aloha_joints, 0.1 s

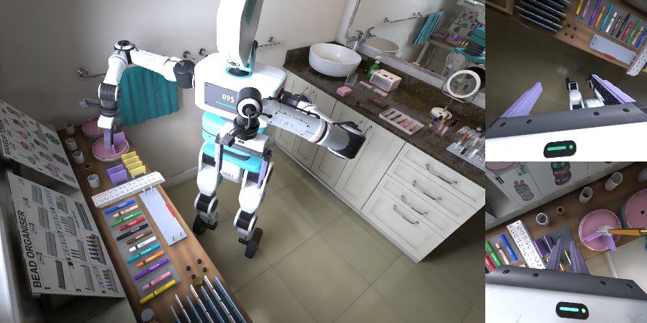R joints 70 96 -75 127 -103 86 94, 330 -459 155, 10 -18 -98, -88 -47 0, 20. L joints 109 40 -80 103 111 -108 68, 407 168 353, 0 0 -100, 0 -100 0, 128. Torso joints 401. Base. Camera 965 352 961, -70 -22 -68, -40 91 10
[1.910, 0.695, -1.390, 1.804, 1.933, -1.886, 1.194, 1.00, 1.224, 1.672, -1.309, 2.218, -1.802, 1.500, 1.646, 0.15, 0.401, 0.000, 0.000, 0.000]

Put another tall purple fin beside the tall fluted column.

[1.910, 0.695, -1.390, 1.803, 1.933, -1.886, 1.193, 1.00, 1.198, 1.596, -1.304, 2.211, -1.834, 1.447, 1.413, 0.15, 0.401, 0.000, 0.000, 0.000]
